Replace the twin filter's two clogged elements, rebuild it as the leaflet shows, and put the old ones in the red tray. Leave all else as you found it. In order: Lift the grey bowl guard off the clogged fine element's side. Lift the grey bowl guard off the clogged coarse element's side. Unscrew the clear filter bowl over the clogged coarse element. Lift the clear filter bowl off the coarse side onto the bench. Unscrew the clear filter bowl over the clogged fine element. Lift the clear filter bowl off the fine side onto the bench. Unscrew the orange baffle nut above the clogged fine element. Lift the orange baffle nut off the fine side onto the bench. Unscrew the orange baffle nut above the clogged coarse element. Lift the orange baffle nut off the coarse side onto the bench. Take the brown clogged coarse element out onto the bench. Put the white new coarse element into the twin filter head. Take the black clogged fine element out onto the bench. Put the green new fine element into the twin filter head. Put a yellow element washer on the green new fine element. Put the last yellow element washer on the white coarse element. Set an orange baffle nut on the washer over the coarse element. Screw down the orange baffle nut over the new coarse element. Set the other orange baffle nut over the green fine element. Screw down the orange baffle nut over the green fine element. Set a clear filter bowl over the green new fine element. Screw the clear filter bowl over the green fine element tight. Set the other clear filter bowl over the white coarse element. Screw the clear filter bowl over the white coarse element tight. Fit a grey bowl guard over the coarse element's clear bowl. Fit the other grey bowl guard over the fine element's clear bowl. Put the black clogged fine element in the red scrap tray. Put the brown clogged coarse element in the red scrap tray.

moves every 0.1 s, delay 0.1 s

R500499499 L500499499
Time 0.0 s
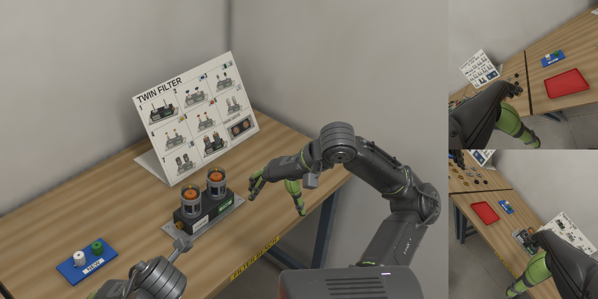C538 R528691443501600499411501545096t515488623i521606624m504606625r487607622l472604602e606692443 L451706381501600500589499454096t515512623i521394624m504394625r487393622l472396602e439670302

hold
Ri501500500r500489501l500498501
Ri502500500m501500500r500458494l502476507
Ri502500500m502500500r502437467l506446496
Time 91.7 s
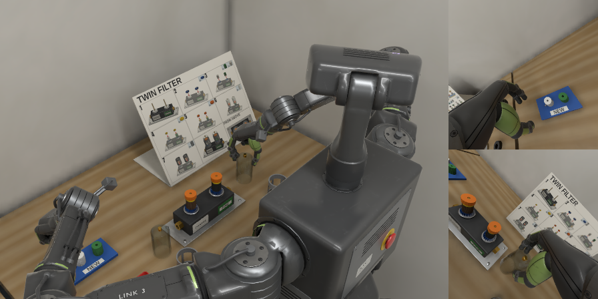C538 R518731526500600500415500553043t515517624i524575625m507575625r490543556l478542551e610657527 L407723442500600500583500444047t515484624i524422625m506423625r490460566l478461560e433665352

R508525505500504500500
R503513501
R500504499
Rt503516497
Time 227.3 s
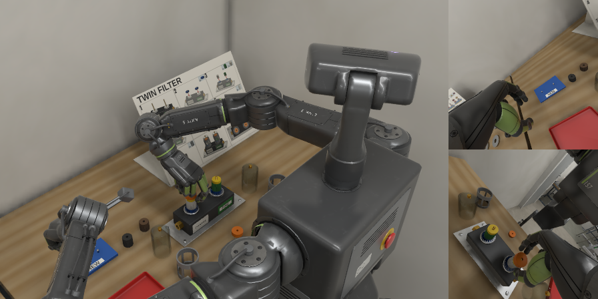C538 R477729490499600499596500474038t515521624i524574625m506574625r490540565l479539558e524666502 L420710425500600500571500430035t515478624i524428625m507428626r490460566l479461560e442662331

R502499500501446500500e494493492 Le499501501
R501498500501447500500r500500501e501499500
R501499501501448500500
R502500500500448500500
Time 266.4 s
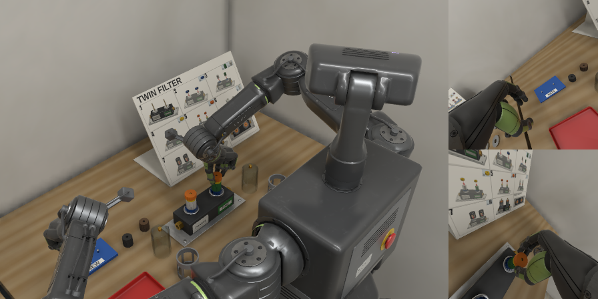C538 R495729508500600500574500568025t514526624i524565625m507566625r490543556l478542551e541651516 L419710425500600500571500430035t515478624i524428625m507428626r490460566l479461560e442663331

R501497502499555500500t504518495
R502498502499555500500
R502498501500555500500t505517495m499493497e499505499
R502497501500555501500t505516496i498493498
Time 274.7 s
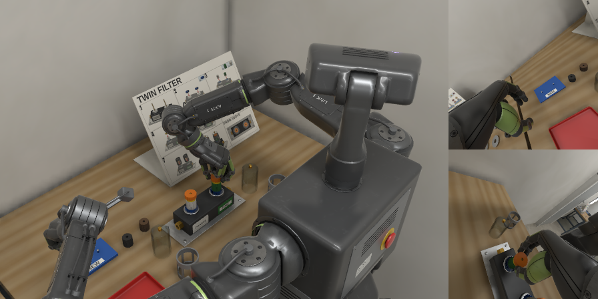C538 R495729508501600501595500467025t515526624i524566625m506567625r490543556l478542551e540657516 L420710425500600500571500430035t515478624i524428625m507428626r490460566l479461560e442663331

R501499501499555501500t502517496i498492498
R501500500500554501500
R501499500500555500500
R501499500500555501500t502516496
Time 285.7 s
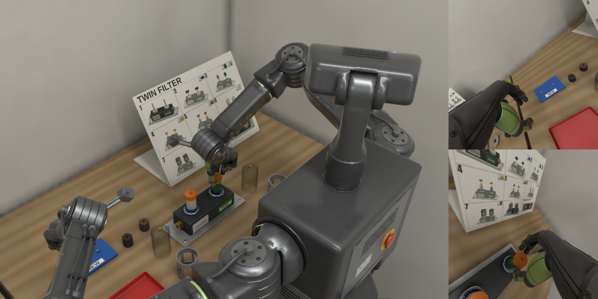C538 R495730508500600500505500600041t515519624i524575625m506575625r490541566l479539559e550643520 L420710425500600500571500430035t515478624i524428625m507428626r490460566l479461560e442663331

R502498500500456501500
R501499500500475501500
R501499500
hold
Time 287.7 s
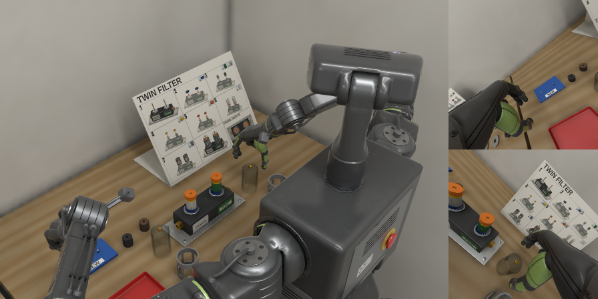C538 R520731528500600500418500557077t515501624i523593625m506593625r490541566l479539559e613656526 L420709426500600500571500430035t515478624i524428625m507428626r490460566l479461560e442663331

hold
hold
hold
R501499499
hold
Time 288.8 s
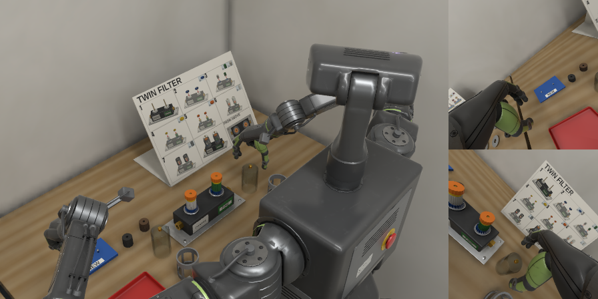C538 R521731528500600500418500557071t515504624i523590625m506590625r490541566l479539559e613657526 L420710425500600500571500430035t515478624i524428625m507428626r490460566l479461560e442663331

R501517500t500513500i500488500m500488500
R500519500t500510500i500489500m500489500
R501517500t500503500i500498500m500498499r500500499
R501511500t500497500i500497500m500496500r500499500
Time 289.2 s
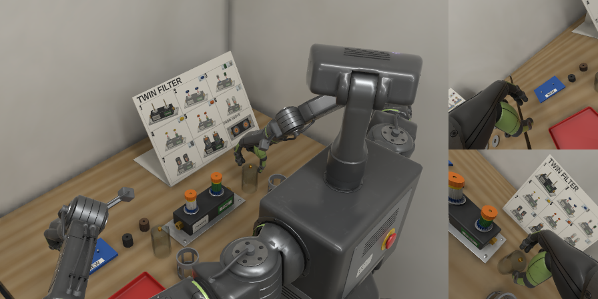C538 R520738528500600500418500557045t515516624i523576625m506576625r490541566l479539559e611659527 L420710425500600500571500430035t515478624i524428625m507428626r490460566l479461560e442663331

R501506499t501505499i500497499m500497499
R501502499t501514498i500492499m500492499r500500497l500500498
Rt502522496i499490498m500490497r500500497l501500497
Rr500500497
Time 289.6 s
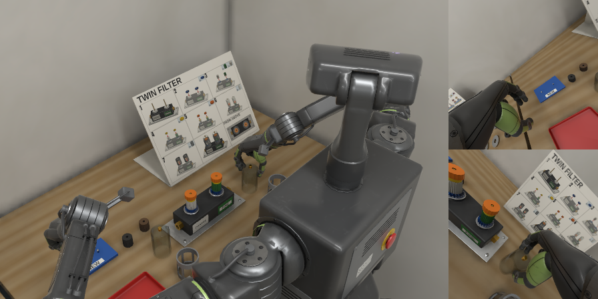C538 R520741528500600500418500557042t515517624i524575625m506574625r490540564l479539558e610660527 L420710426500600500571500430035t515478624i524428625m507428626r490460566l479461560e442663331

Rt501521496i499488498m500489497r500500497l501501497
hold
Rr500500497l500500498
Rr500500497l500500498
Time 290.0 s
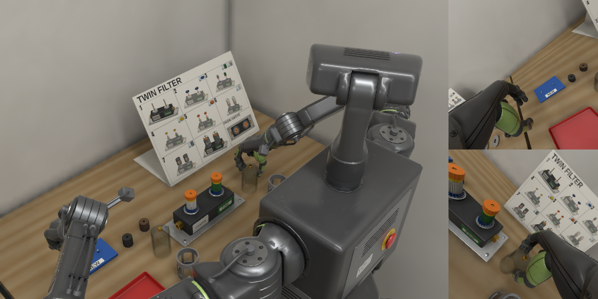C538 R520740528500600500418500557042t515517624i524575625m507574625r490540561l479540555e610660527 L420710425500600500571500430035t515478624i524428625m507428626r490460566l479461560e442663331

hold
R501497500r500501498l500501498
R501494500
R498483497500499500500
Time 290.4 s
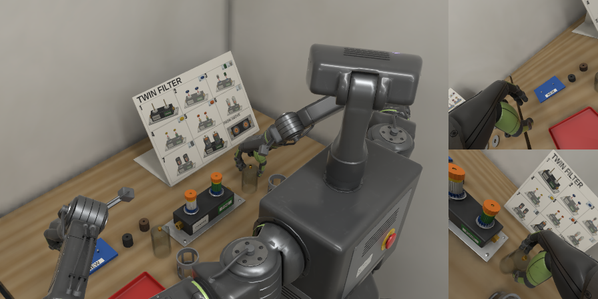C538 R521740528500600500418500557042t514517624i524574625m507574625r491541558l479541552e611660527 L420710426500600500571500430035t515478624i524428625m507428626r490460566l479461560e442663331

R493469493500497500500t503522495r499501499l500501499
R486459489500496500500
R481456484500495500500
R477454481500494500500r500501499
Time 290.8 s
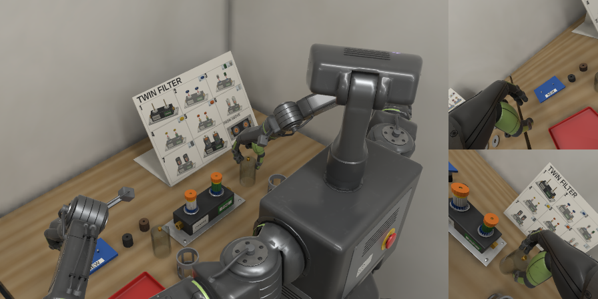C538 R515725524500600500415500553042t515517624i524575625m507574625r490542557l478542551e609654527 L420709425500600500571500430035t515478624i524428625m507428626r490460566l479461560e442663331

R476454480500494500500
R474459479500495500500
R471466476500495500500
R470479475499495500500
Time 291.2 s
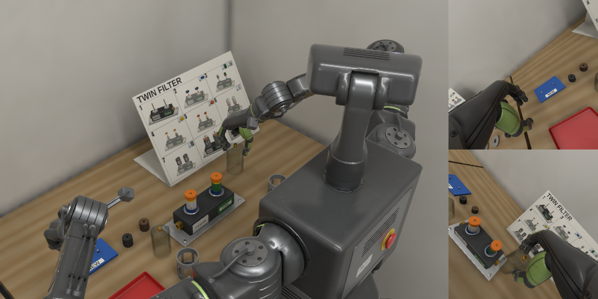C538 R504708515500600500411500545042t515517624i524575625m507574625r490542556l478542551e598646528 L420710425500600500571500430035t515478624i524428625m507428626r490460566l479461560e442663331

R473495478500496500500
R482503485500497500500
R493502493
hold
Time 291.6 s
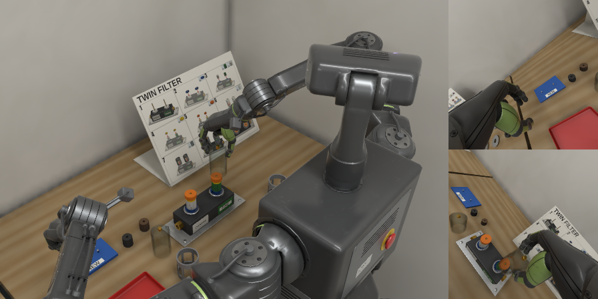C538 R495707508501600500409501541042t515517624i524575625m507574625r490542556l478542551e587644529 L419710425500600500571500430035t515478624i524428625m507428626r490460566l479461560e442663331

hold
R502499500500500501500
hold
hold
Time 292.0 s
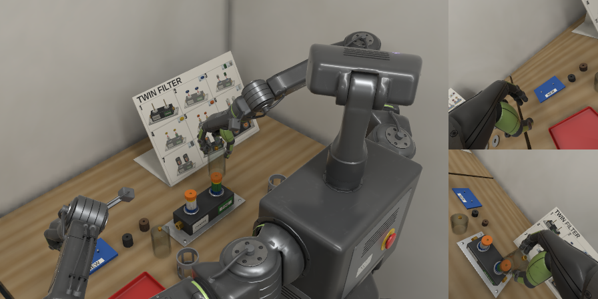C538 R495707508500600500409500541042t515517624i524575625m507574625r490542556l478542551e588644529 L420710425500600500571500430035t515478624i524428625m507428626r490460566l479461560e442663331

R501504501e499499500
R502510501
R502515501
R502519500
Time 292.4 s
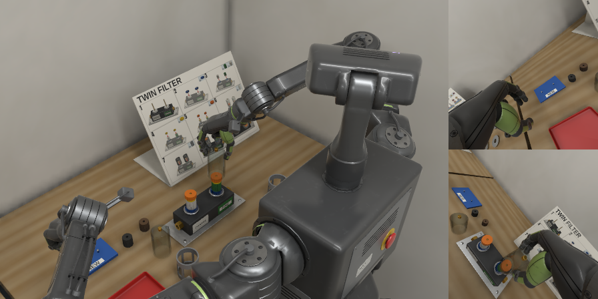C538 R495710508500600500409500541042t515517624i524575625m507574625r490542556l478542551e587645529 L420710425500600500571500430035t515478624i524428625m507428626r490460566l479461560e442663331

R501520500
R501520500
R501520500
R501519500
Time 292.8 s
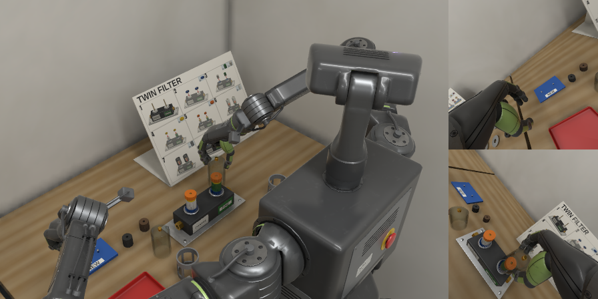C538 R495719509500600500409500541042t515517624i524575625m507574625r490542556l478542551e586650530 L420710425500600500571500430035t515478624i524428625m507428626r490460566l479461560e442663331

R501513499
R501507499500502500500
R501502500500508500500
R501501500500515501500
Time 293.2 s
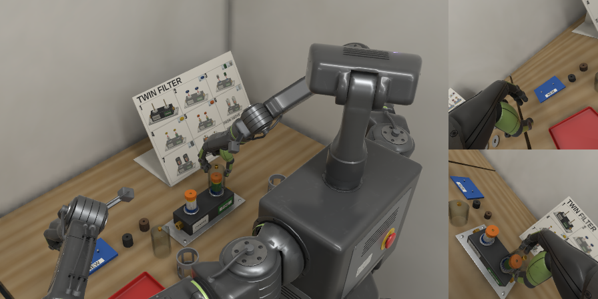C538 R495724508500600500411500546042t515517624i524575625m507574625r490542556l478542551e584653530 L420710425500600500571500430035t515478624i524428625m507428626r490460566l479461560e442663331

R502501500500518500500
R502501499500519500500e484499499
R501501499500519500500
R501501499500517500500
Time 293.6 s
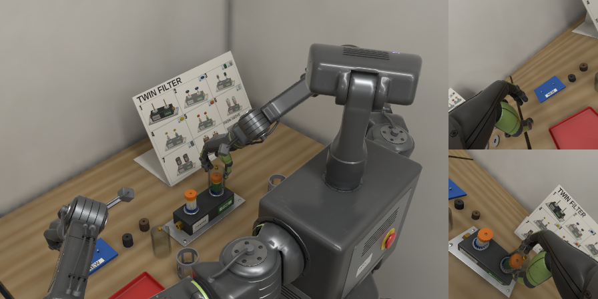C538 R495725508499600500427500568042t515518624i524575625m507574625r490542556l478542551e578653530 L420710425500600500571500430035t515478624i524428625m507428626r490460566l479461560e442663331

R502500500500511500500
hold
hold
R502500499500522499500
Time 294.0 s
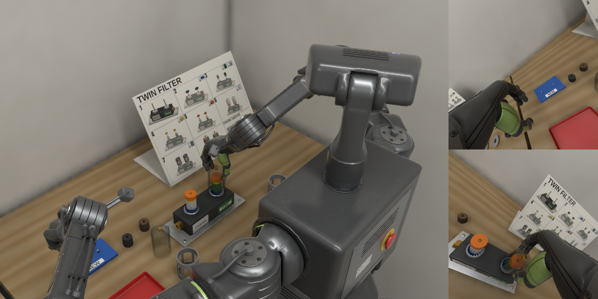C538 R495725508499600500434500575042t515518624i524575625m507574625r490542556l478542551e575654530 L420710425500600500571500430035t515478624i524428625m507428626r490460566l479461560e442663331

R502500499500545499500
R501501499500554500500
R501501499500554500500e453504484
R501501498499554499500e452486478
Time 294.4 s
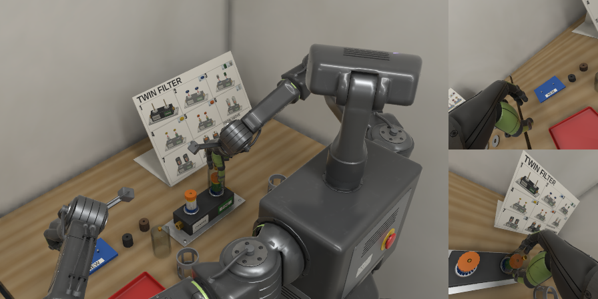C538 R495725508499600500499500600042t514518624i524575625m507574625r490542556l478542551e557656525 L420710425500600500571500430035t515478624i524428625m507428626r490460566l479461560e442663331

R501501498499554499500e457472475
R501500498500555500500e462476474
R501500499500554500500e472490480
R500500499499554500500
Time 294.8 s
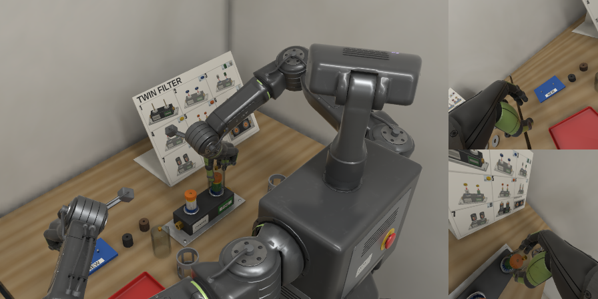C538 R495725508500600501564499577042t515518624i524575625m507574625r490542556l478542551e541647516 L420710425500600500571500430035t515478624i524428625m507428626r490460566l479461560e442663331

R500500499499554501500
R500500499499554501500
R500500500499554501500
R500500500499555501500t504521496i498488498r500501499
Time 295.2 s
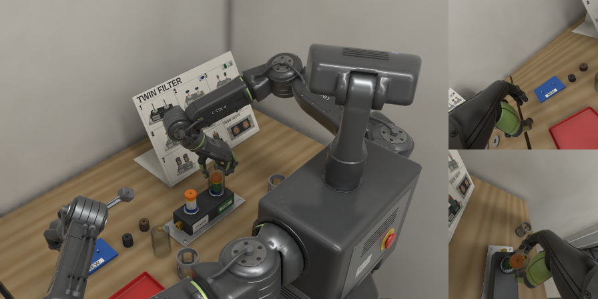C538 R495725508500600501600500499042t515518624i524575625m507574625r490542556l478542551e539654515 L420710425500600500571500430035t515478624i524428625m507428626r490460566l479461560e442663331

R500500500499555501500
R500500500500555501500e516508512
R500500501500554501500
R500500501500554501500
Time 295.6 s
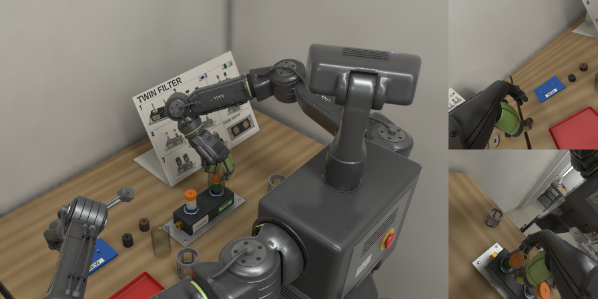C538 R494726508500600501568500427042t517517624i524575625m507573625r490543556l478542551e546657520 L420710425500600500571500430035t515478624i524428625m507428626r490460566l479461560e442662331

R501500501499554501500
R501500501499554501500t500522496
R501500501500554501500
R501500500500554500500
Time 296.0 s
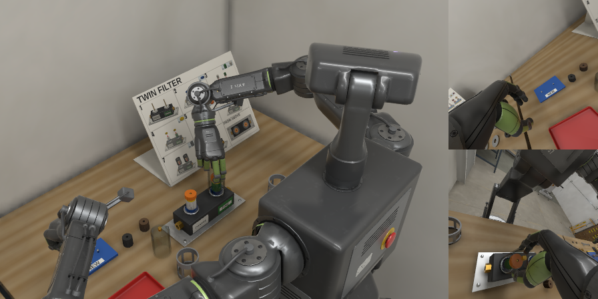C538 R494726508500600500505500400042t516517624i524575625m507573625r490543556l478542551e564657528 L420710425500600500571500430035t515478624i524428625m507428626r490460566l479461560e442662331

R501500500500550500500
R501500500499532501500
hold
Rt503521496i499490498m499491498
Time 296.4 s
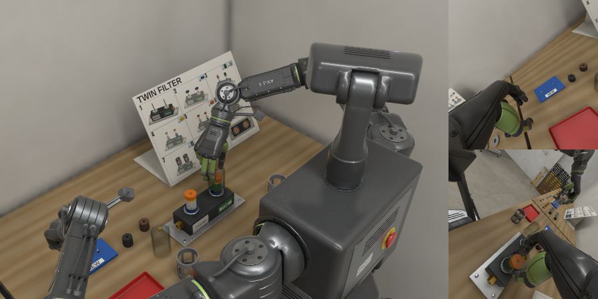C538 R494726508500600500449500414042t514517624i524574625m507573625r490543556l478542551e576655530 L420710425500600500571500430035t515478624i524428625m507428626r490460566l479461560e442662331

hold
Rt502516498i499493499m500494499
R501500499500498500500t500506500i499497500m500498500
R501500500500496500500t500499500i500501500m500501500
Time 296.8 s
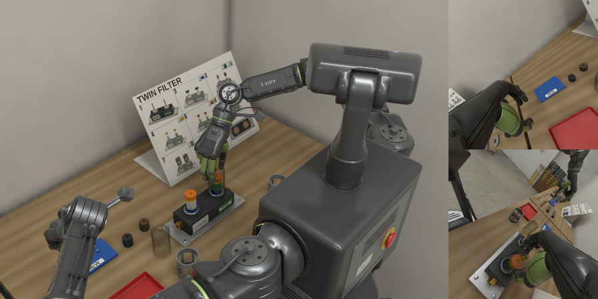C538 R494726508500600500449500414042t515516624i524574625m506573625r490543556l478542551e576655530 L420710425500600500571500430035t515478624i524428625m507428626r490460566l479461560e442662331

R501500500500490500500t500497500i500503500m500503500
R501500500501482500500t499496500i500505500m501505500
R501500500501468500500t500494500i500507500m500508500r500498504l500499501
R502500500500455500500t500497500i500505500l501498505
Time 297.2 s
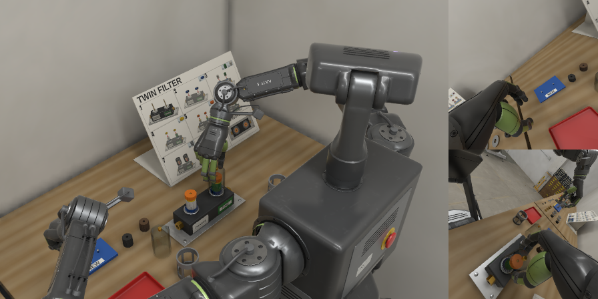C538 R494726508500600500467500406051t515512625i524579625m507578625r490543556l478542551e569657529 L420710425500600500571500430035t515478624i524428625m507428626r490460566l479461560e442662331

R501499499500448500500t500499500r500498507l500499504
R501499499500446500500t500501500l500499502
R501499499501445500500r500500504l500500502
R502499499501446500500r500500502e460497480
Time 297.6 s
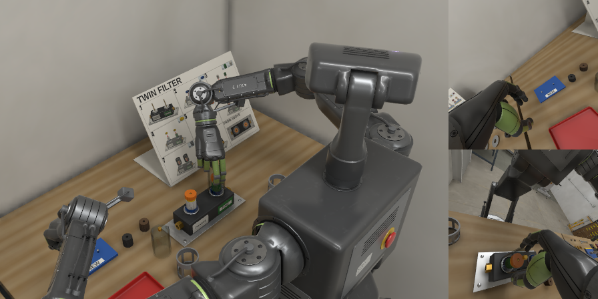C538 R494726508499600500540500408057t515511625i524582625m506583625r490540563l478540555e551660523 L419710425500600500571500430035t515478624i524428625m507428626r490460566l479461560e442662331

R502499500501446499500r500500502
R502498500501446499500r500500502l500500502e472487481
R502499500501446500500e477481483
R502499500501447500500
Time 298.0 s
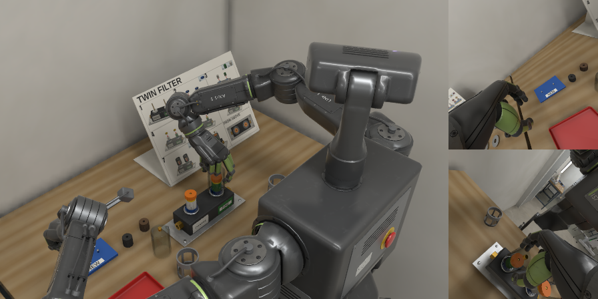C538 R495726508500600500594500465057t515511625i524582625m506583625r490540566l478540558e540654516 L420710425500600500571500430035t515478624i524428625m507428626r490460566l479461560e442663331

R502499500500447500500l501500501
R502499500500447500500
R501499500501447500500
R501499500501447500500l500499501
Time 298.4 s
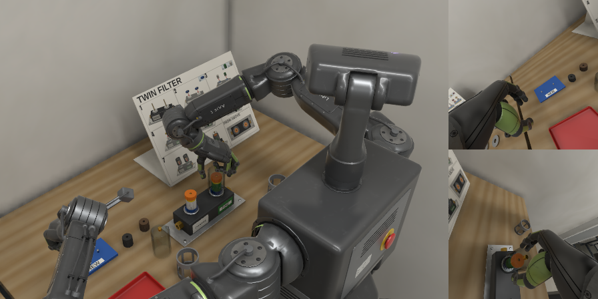C538 R495726508500600500586500550057t515511625i524582625m506583625r490540566l479540559e539648515 L420710425500600500571500430035t515478624i524428625m507428626r490460566l479461560e442663331

R501499500500447500500
R502499500500448500500
R502499500501447500500
R502499500501448500500
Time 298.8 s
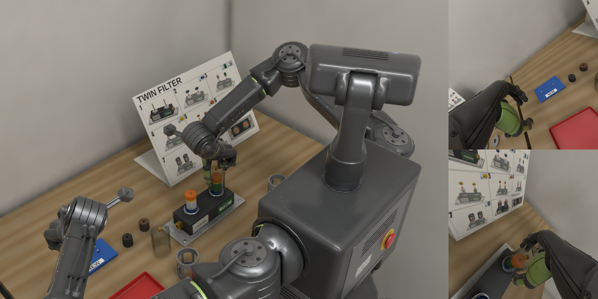C538 R495726508500600500534500594057t515511625i524582625m506583625r490540566l479539560e547642518 L420710425500600500571500430035t515478624i524428625m507428626r490460566l479461560e442663331

R502499501500448500500
R501499500500447501500
R501499500500447501500
R502499500500448500500e553509519
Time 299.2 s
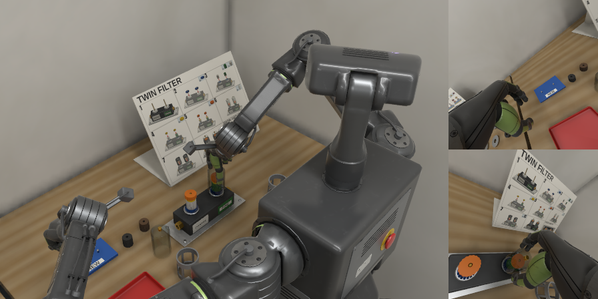C538 R495726508500600500457500590057t515511625i524582625m506583625r490540566l479539560e563639524 L420710425500600500571500430035t515478624i524428625m507428626r490460566l479461560e442663331

R502499501500448500500
R502499502500449501500
R501499501500454501500
R501499500499461501500
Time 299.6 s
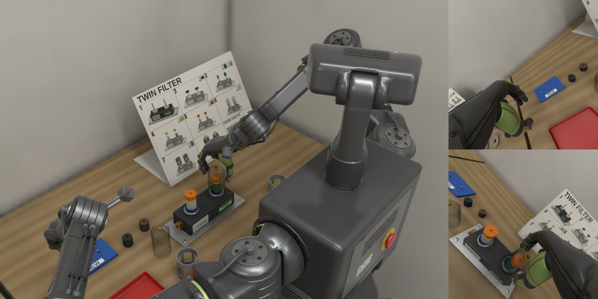C538 R496727508501600501404501529057t515511625i524582625m506583625r490540566l479539560e581640528 L420710426500600500571500430035t515478624i524428625m507428626r490460566l479461560e442663331

R500499500499466500500
R499498501500480501500
R499497502500493501500
hold
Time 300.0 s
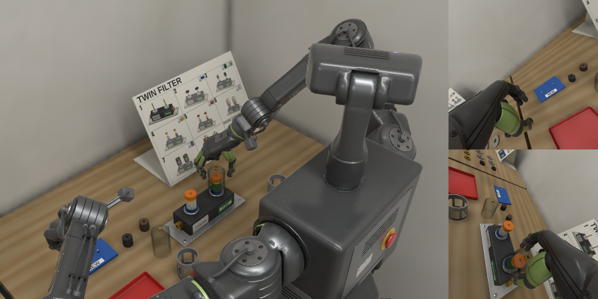C538 R495726508500600500400500497057t515511625i524582625m506583625r490540566l479539560e580634526 L419710425500600500571500430035t515478624i524428625m507428626r490460566l479461560e442663331

hold
R502500501t500505500i500495500m500495500
Re502506502
Ri500495500m500495500
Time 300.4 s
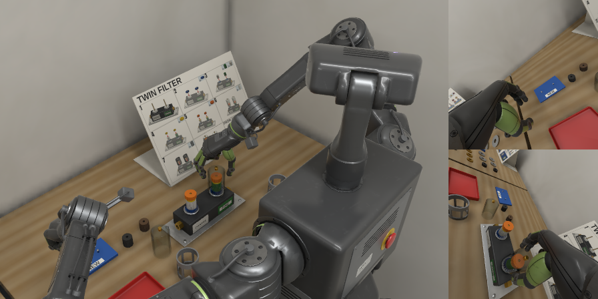C538 R495726509500600500400500497052t515513625i524580625m506580625r490540566l479539560e580634526 L420710425500600500571500430035t515478624i524428625m507428626r490460566l479461560e442663331

Rt500504500i500495500m500495500
R501499500t500504500m500495500
R502499500500502500500t500499500i500500499m500499500
R502500499500515500500t501507499i500496499m500497499r500500499l500500499e510523508
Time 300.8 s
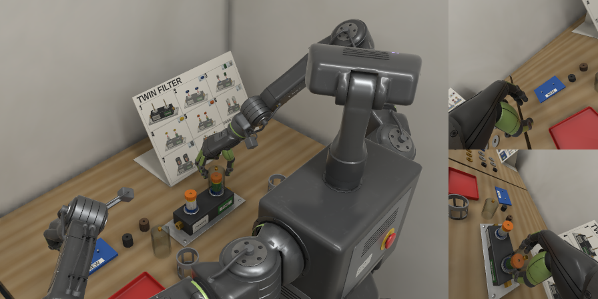C538 R495726509501600500400501501046t515516625i524577625m506576626r490540566l479539560e581635526 L420710425500600500571500430035t515478624i524428625m507428626r490460566l479461560e442663331

R502500499500530500500t501516497i499492499m500493498r500500497l501500497e514543513
R502499501500539500500t502522495i499489499m500489497
R502499501500546500500r500500497l501501497
R501499501501552500500t502521496i498487498m499487497r500500497l501500497
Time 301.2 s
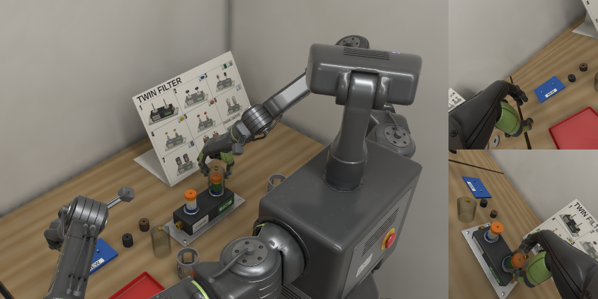C538 R495727508500600499418501557042t515519624i524576625m507576625r490540563l479539556e581648530 L420710425500600500571500430035t515478624i524428625m507428626r490460566l479461560e442663331

R501499501501556500500t501519496i498488498m499488497r500500497l500500498
R501499501500556500500t501519496m499489497r500500497l500500498
R502499501500555500500t501518497i499491499m500491498r500500497l500500498e450504486
R502499500500555500500t502516497i499492499m500493498l500501498
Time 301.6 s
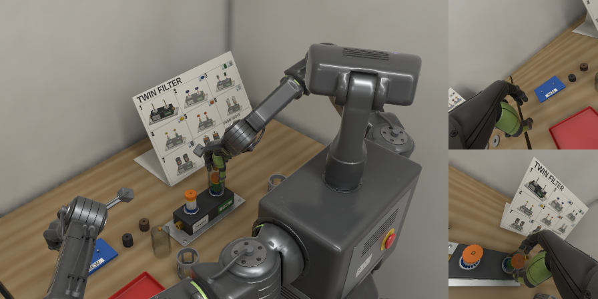C538 R495727508499600499476501597042t515517624i524575625m506574625r491540559l479539554e561651526 L419710425500600500571500430035t515478624i524428625m507428626r490460566l479461560e442663331

R502499500500555499500t502515497i499493499r500501498l500501498e457505482
R502499500500555499500t502514498i499494499m500494498e461491479
R502499500500554499500t502513498r499501498l500501499e464486477
R502499500500555500500t501513498r499501499e472489480
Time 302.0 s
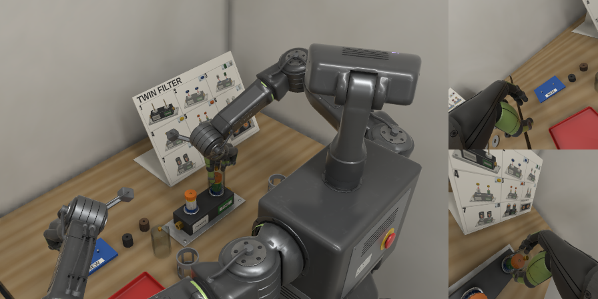C538 R495727508500600500554500584043t515517624i524575626m506574625r490541557l479540552e544649518 L420710425500600500571500430035t515478624i524428625m507428626r490460566l479461560e442663331

R501499500500554500500t501514498l500501499
R501499500499554500500t501515498i499493499r500502499e487512493
R501499500499555500500t502515498m500493498
R501499500500555500500
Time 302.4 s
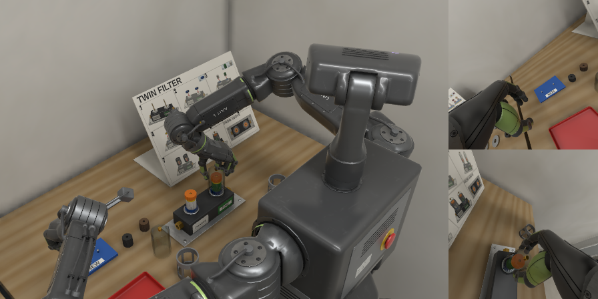C538 R495727508501600500600499509043t514518624i524575626m506575625r490543556l478541551e539652515 L420710425500600500571500430035t515478624i524428625m507428626r490460566l479461560e442663331

R501499500500554500500t503515498
R501499500500555501500
R501499500500555501500
R501499500500554501500t502513498e523503515
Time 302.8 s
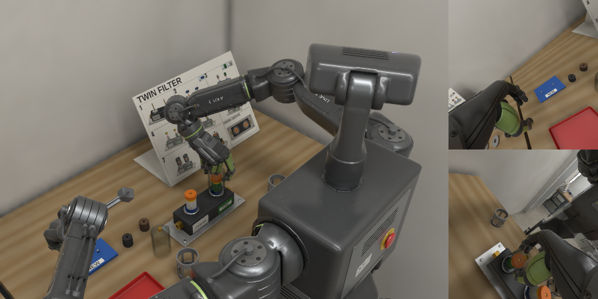C538 R495727508500600500575500434043t515518625i524576626m506575625r490543556l478541551e543657518 L420710425500600500571500430035t515478624i524428625m507428626r490460566l479461560e442663331

R501499500500555501500
R501499500500554500500
R501499500499554500500
R501499500500555501500
